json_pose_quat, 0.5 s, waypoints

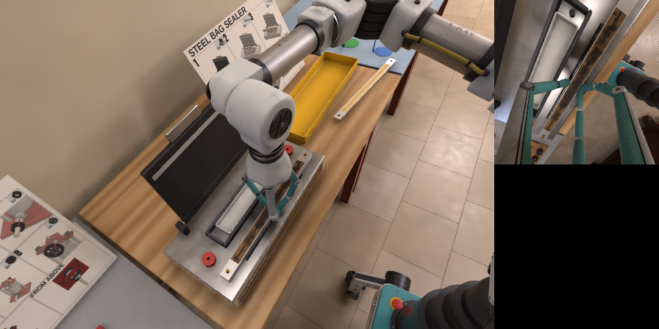R 483 39 953, 0 0 -100, -100 10 0, 15, tips 0 -20 199, 4 10 195, -3 10 195. Base. Camera 322 304 1532, 38 -48 -79, -87 -47 -13
{"arm": {"position": [0.483, 0.039, 0.953], "rotation": [0.001, -0.673, 0.740, 0.000], "gripper": 0.015, "thumb": [0.000, -0.020, 0.199], "index": [0.004, 0.010, 0.195], "middle": [-0.003, 0.010, 0.195]}, "base": [0.000, 0.000, 0.000]}

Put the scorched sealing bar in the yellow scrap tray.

{"arm": {"position": [0.482, 0.039, 0.971], "gripper": 0.053, "thumb": [0.000, 0.023, 0.179], "index": [-0.032, -0.018, 0.170], "middle": [0.033, -0.019, 0.169]}}
